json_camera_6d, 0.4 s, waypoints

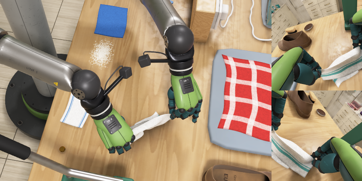R -26 136 1006, 11 43 90, 57 71 -41, 0, tips 16 43 124, 26 53 126, 5 42 123, -12 47 121, -27 49 110. L 104 66 1028, -17 54 82, -40 -80 44, 0, tips 14 -41 122, 18 -52 126, 4 -42 122, -12 -47 122, -28 -89 109. Camera 1865, 2 -49 -87
{"right": {"position": [-0.026, 0.136, 1.006], "rotation": [0.812, -0.559, 0.164, 0.572, 0.711, -0.408], "gripper": 0.000, "thumb": [0.016, 0.043, 0.124], "index": [0.026, 0.053, 0.126], "middle": [0.005, 0.042, 0.123], "ring": [-0.012, 0.047, 0.121], "little": [-0.027, 0.049, 0.110]}, "left": {"position": [0.104, 0.066, 1.028], "rotation": [-0.899, 0.260, -0.352, -0.405, -0.800, 0.444], "gripper": 0.000, "thumb": [0.014, -0.041, 0.122], "index": [0.018, -0.052, 0.126], "middle": [0.004, -0.042, 0.122], "ring": [-0.012, -0.047, 0.122], "little": [-0.028, -0.089, 0.109]}}

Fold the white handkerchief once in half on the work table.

{"right": {"position": [-0.027, 0.143, 1.008], "rotation": [0.820, -0.551, 0.157, 0.561, 0.716, -0.417], "gripper": 0.000, "thumb": [0.016, 0.058, 0.118], "index": [0.020, 0.037, 0.121], "middle": [0.005, 0.042, 0.123], "ring": [-0.012, 0.048, 0.122], "little": [-0.027, 0.049, 0.110]}, "left": {"position": [0.105, 0.073, 1.023], "rotation": [-0.905, 0.250, -0.344, -0.393, -0.801, 0.451], "gripper": 0.000, "thumb": [0.016, -0.053, 0.118], "index": [0.019, -0.037, 0.120], "middle": [0.004, -0.042, 0.123], "ring": [-0.012, -0.048, 0.122], "little": [-0.028, -0.090, 0.109]}}
